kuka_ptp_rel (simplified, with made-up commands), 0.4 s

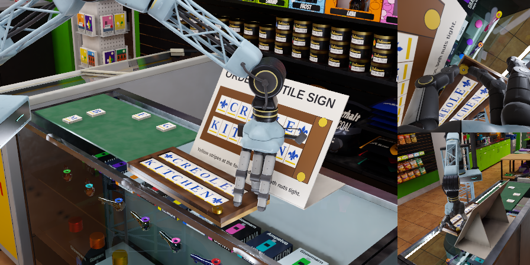R joints 1 51 -7 72 6 57 98, 881 -72 52, -1 -1 -100, -29 -96 2, 18, tips 0 -22 176, 30 102 174, 0 19 178, -30 95 176. Torso joints 581. Camera 817 -1239 678, -7 92 -39, 100 8 1

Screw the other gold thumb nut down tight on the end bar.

PTP_REL {A1 -4.64, A2 1.17, A3 -8.67, A4 -0.59, A5 8.33, A6 1.71, A7 35.97}
GRIP(2.7)
SET_index({index_x 0.0, index_y -1.6, index_z 0.8})
